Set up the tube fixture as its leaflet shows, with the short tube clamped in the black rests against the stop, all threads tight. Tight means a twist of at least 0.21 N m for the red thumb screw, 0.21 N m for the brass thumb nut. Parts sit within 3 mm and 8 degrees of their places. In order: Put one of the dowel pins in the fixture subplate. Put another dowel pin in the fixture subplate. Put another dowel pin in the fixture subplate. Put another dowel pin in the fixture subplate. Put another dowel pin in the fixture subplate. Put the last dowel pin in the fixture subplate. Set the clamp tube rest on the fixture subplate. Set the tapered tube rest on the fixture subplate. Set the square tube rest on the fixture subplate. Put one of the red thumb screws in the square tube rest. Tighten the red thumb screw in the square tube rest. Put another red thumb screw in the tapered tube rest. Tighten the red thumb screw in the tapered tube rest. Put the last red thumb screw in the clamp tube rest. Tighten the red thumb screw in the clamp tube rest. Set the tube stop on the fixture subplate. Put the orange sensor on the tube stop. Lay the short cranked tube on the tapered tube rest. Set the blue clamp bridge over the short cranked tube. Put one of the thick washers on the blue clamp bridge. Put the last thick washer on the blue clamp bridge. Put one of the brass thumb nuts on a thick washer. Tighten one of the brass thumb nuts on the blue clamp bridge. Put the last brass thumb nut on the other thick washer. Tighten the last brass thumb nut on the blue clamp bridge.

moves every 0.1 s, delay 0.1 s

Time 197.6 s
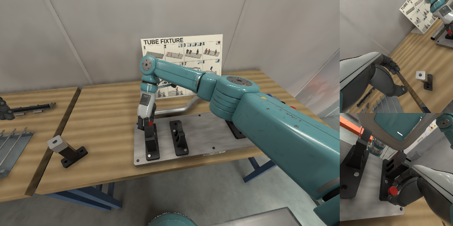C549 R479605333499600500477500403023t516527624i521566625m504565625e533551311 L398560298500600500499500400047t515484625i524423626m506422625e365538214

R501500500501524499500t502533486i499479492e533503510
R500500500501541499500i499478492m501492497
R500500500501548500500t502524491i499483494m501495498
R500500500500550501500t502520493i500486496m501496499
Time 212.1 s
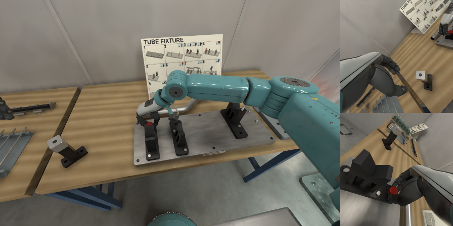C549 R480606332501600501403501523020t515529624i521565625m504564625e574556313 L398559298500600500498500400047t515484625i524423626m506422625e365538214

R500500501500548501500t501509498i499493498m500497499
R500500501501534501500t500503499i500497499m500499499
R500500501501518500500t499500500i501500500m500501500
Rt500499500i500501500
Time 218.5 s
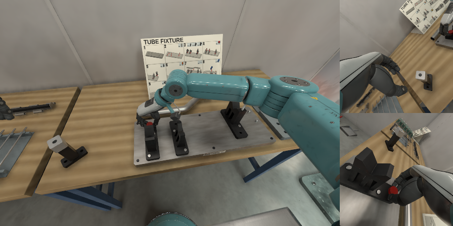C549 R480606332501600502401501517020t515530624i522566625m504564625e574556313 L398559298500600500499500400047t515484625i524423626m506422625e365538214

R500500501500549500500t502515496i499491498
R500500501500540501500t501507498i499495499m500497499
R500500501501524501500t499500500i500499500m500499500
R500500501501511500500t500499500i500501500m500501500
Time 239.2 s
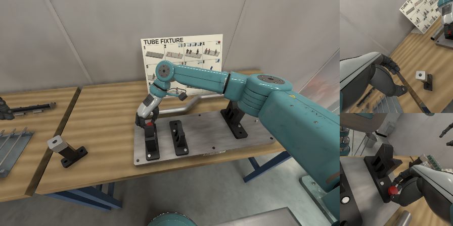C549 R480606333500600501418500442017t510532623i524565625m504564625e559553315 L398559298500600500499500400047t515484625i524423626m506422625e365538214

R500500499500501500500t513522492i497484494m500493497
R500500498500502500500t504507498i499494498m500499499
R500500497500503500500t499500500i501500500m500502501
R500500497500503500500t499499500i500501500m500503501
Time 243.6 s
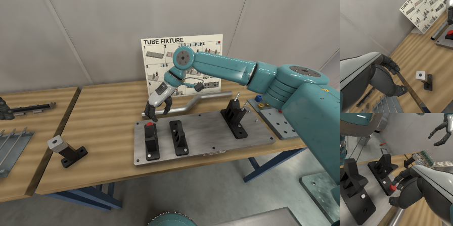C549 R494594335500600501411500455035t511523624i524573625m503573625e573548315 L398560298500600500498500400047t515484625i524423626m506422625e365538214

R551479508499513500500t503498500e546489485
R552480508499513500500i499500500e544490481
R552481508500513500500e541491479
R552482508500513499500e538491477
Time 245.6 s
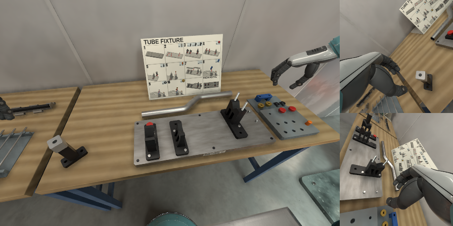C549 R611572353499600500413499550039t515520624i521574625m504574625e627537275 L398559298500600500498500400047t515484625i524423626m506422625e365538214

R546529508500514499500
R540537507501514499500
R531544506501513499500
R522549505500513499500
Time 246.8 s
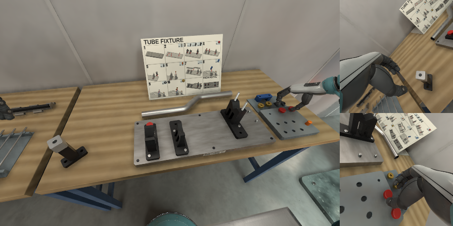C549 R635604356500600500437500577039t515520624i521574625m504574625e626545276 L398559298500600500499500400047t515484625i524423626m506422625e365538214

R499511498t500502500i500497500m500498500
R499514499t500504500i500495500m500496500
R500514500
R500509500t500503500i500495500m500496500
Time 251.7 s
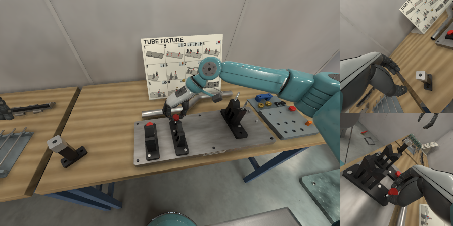C549 R507599336500600500401500484021t515527624i522562626m504564625e592549308 L398559298500600500499500400047t515484625i524423626m506422625e365538214

R499507500
R499510499
R500512499
R500512500
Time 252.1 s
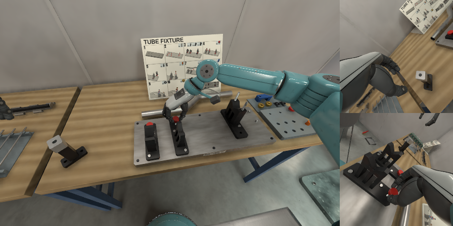C549 R506602336502600498401501484021t515527624i522562626m504564625e591550309 L398559298500600500499500400047t515484625i524423626m506422625e365538214

hold
R500502500
hold
Rt500510498m500498500
hold
R500501501500503500500
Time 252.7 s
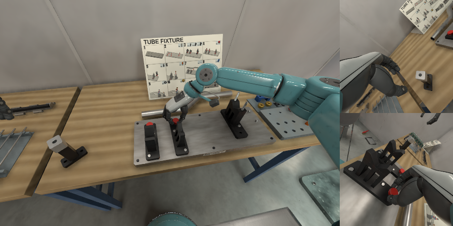C549 R506605336501600499401501484021t515526625i522562626m504563625e591551309 L398559298500600500499500400047t515484625i524423626m506422625e365538214

R500501501500508500500t500509498i499494498m500499500
R500501501500522499500t500507498i499495498
R500501501500536499500t501506499i499496499
R501502500500542499500
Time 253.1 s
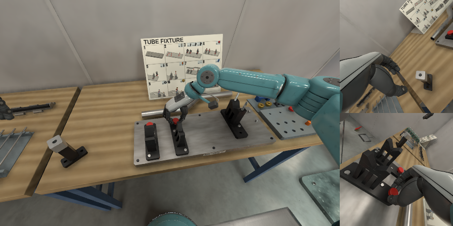C549 R506605336502600498400502507021t514526624i521562625m504564625e594550307 L398559298500600500498500400047t515484625i524423626m506422625e365538214

R501502500501542499500t502509498i499494498e508504495
R501502500501542499500
R502501500501544499500t501507498i500494498
R501501500501535500500t500502500i500497500m500499500
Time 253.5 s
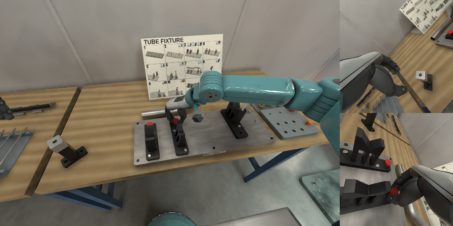C549 R506605336502600498418503558021t515528624i521563626m504565626e596551306 L398559298500600500498500400047t515484625i524423626m506422625e365538214

R501501500501519500500t500499500i500499500m500499500
R502501500499494500500t500498500i500501500m500501500
R502502499499470499500t500498500i500501500m500501500e511490496
R502502499499457500500t500497500i500502499m500502499
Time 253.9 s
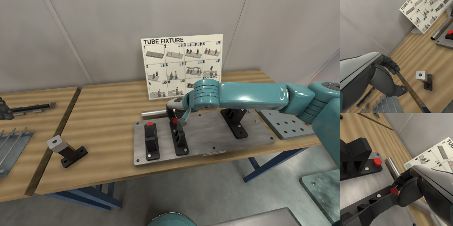C549 R506605336501600498436502577023t515526624i521564626m504566626e594553307 L398559298500600500499500400047t515484625i524423626m506422625e365538214

R501500500499456501500t500496500i499503499m500504499
R500499501499457501500i499506499m500505499
R500499501500457501500
R499499501499455502500t501500500i500503500m500501500
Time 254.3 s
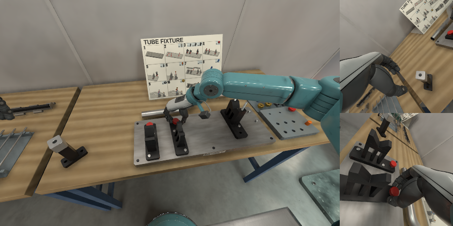C549 R507606336503600498403503525031t515523624i521569625m504570625e595550307 L398559298500600500498500400047t515484625i524423626m506422625e365538214

R499500500499452501500e472506512
R499500500499448501500i500499500
R499499500499446501500
R500500500499444501500e446499513
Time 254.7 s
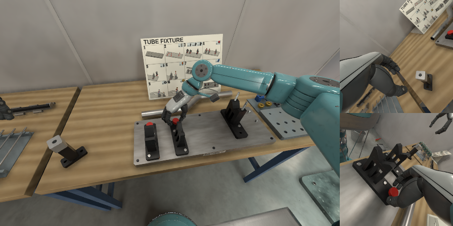C549 R507605336502600498415500447033t515523624i521571625m504571625e579553313 L398559298500600500499500400047t515484625i524423626m506422625e365538214

R500500500500443501500e443491510
R500500500500444501500
R500500500500451500500
R500500500500471499500
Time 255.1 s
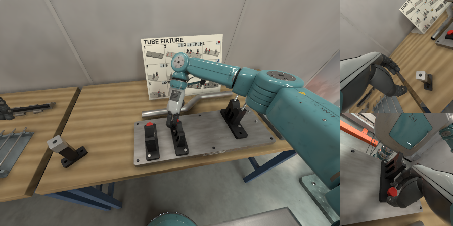C549 R506605336500600498472498404033t515523624i521571625m504571625e561551316 L398559298500600500499500400047t515484625i524423626m506422625e365538214

hold
hold
hold
R501500502502501500500t500504500i500497500m500496500
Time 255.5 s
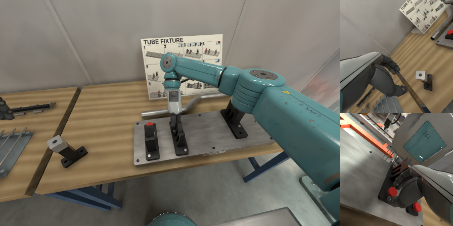C549 R506605336501600497497497400033t515523624i521571625m504571625e553550316 L398559298500600500498500400047t515484625i524423626m506422625e365538214

R501499502503501500500t500505500i500496500m500495500e506495501
R501499502502502500500i500496500
R501500501501502500500t500504500i500496500m500495500
R500500500500502500500t499500500i501500500m501500500
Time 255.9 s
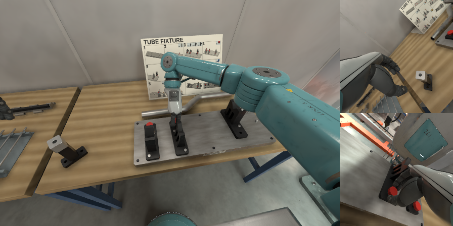C549 R507605337501600500495500400025t515527624i521567625m504566625e555549316 L398559298500600500499500400047t515484625i524423626m506422625e365538214

R500500500500506500500t501514496i500491497m501497498
R500501500501524500500t503528490i499483494m501493497
R500501500501543500500t504534485i499478492m500490496e543504498
R501500500500552501500
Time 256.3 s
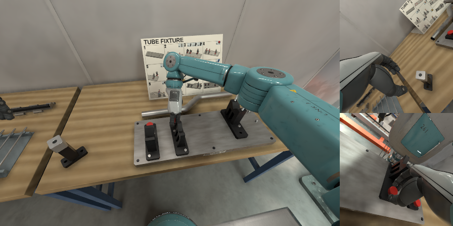C549 R507605337502600501470502405020t514530624i521566625m505564624e565550316 L398559298500600500498500400047t515484625i524423626m506422625e365538214

R501500500500553501500t505533486i499477492m500490497
R500500500501553501500t506531487i499478492e553499487
R500500500501553501500t506528489i499480493m500491497
R500500500500550501500t505525491i499483495m500494498
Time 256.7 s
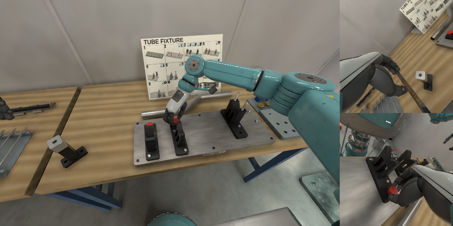C549 R507605337502600501416502445019t514530624i522565625m504563624e582551312 L398559298500600500498500400047t515484625i524423626m506422625e365538214

R500500500500547501500t504521493i498486496m500495498
R500500500501544501500t504517495i498488497m501497499
R500501499501542500500t503515496i498490497m501498499e515502492
R500501499500542500500t503512496i499491497e508521492
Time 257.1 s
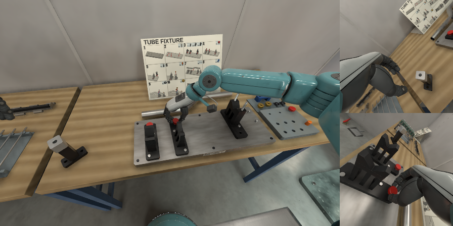C549 R507605337502600501401502513020t515530624i521566625m504563624e595547307 L398560298500600500498500400047t515484625i524423626m506422625e365538214

R499501499500546501500m500498499e499536493
R500500500501548501500t502509497i500493498m500498499
R500500501501535501500t501503500i500498500m500499500
Rt500500501i499500500m500501500
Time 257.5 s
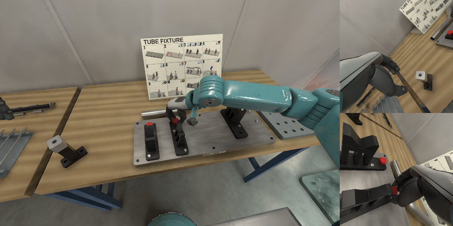C549 R507605337501600500430500571020t515529624i521566625m504563624e595558305 L398559298500600500498500400047t515484625i524423626m506422625e365538214

R500501500499485499500t500499500i499502500m500502500
R500502499499460498500t500499500i500503500m500503500
R500501500499452499500t500498499i500503500m500503500e507484500
R500499501499453500500t500496500i500504500m500504500
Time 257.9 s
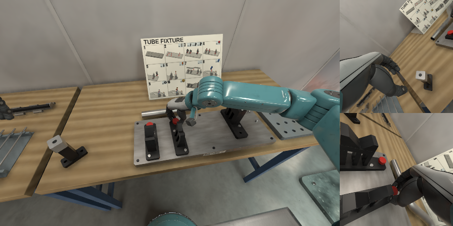C549 R507605337502600500420501560025t515527624i521568625m504565625e596557304 L398559298500600500498500400047t515484625i524423626m506422625e365538214

R500499502499455501500i500502500
R500500501499454501500m500503500
R500499500500453500500
R499500499500449500500m500501501
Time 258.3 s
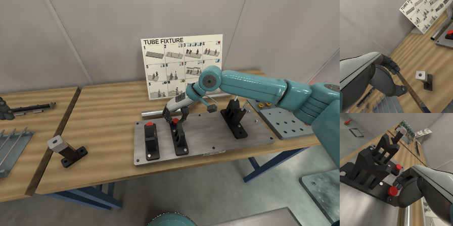C549 R507605337501600501401501487032t515523624i521571625m504570625e590555308 L398560298500600500499500400047t515484625i524423626m506422625e365538214

R499500500499445499500t500503500i500498500m500498501
R499500500499444499500t500505500i500496500m500496500
R499500500500444499500i500496500m500495500e445491512
R500500499500444499500t500504500i500496500m500495500
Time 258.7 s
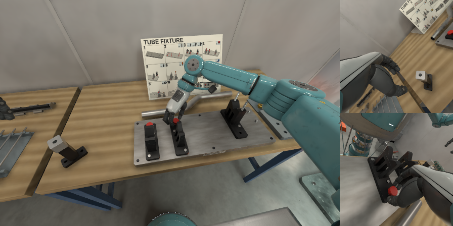C549 R507605337501600500433501426028t515525624i521569625m504568625e574556313 L398560298500600500499500400047t515484625i524423626m506422625e365538214

R500499500500448499500t500499500m500499500e449486505
R500500500500470498500t501513496i500492497m500497498
R501500500501496498500t503528490i500484494m500493496e495492501
R502500500501523499500t503531488i499482493m500492496
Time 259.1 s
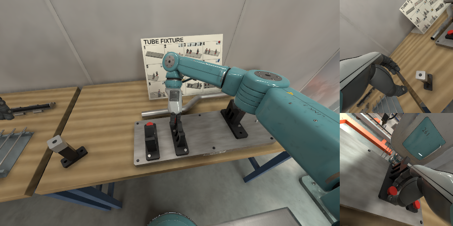C549 R507605337500600500494500400023t515527624i521566625m504564625e556551316 L398559298500600500499500400047t515484625i524423626m506422625e365538214

R501500500501543500500t503525491i499484495m500495498
R501500500501553500500t505527489i499482494m501494498
R501500500501555500500t506529488i499481493
R501500500500555500500t506528489
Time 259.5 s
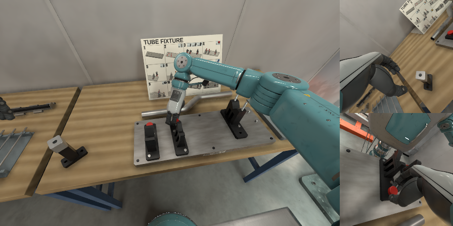C549 R507605337501600501445502417019t513530623i521566625m504563624e570553315 L398560298500600500498500400047t515484625i524423626m506422625e365538214

R501500499500554501500t505526490i499482494e549498485
R500500499501551501500t505524491i499483495m500494498
R500500499501549501500t505522492i499485495m500495498
R500500499501547501500t505521493m500496499
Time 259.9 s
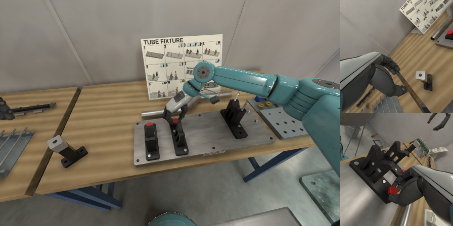C549 R507606337502600501402502480019t514530624i521566625m504563624e590553309 L398560298500600500498500400047t515484625i524423626m506422625e365538214

R500500499500544501500t504520494i500486496e516505491
R500500499500543501500t504519494i500487496e506522492
R500500499501547501500t504519494m500497499
R499500500501547501500t503513496i499491497m500498499
